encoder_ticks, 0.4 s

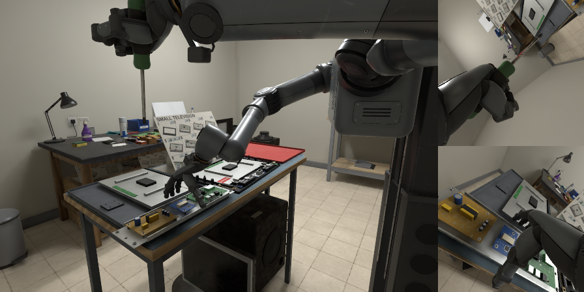R joints 75 -3 -92 67 43 -81 115, 534 202 49, -4 5 -100, 95 -31 -5, 96, tips 17 -26 116, 31 119 115, 6 120 117, -19 120 113. L joints 120 144 -122 116 -44 21 40, 514 493 453, 88 45 -12, -44 89 13, 0, tips 23 -35 94, 25 -44 66, 6 -39 66, -13 -38 60. Torso joints 733. Base. Camera 195 796 370, 34 -91 -22, -94 -35 -1
2900,2016,1003,2811,2536,1131,3357,96,17,-26,116,31,119,115,6,120,117,-19,120,113,3418,3687,662,3367,1549,2285,2498,0,23,-35,94,25,-44,66,6,-39,66,-13,-38,60,733,0,0,2048

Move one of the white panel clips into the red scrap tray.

2908,2123,1044,2971,2529,1070,3355,96,17,-26,115,30,119,116,6,119,117,-20,120,113,3416,3686,665,3368,1549,2285,2501,0,23,-36,94,25,-45,64,6,-37,60,-13,-38,60,733,0,0,2048
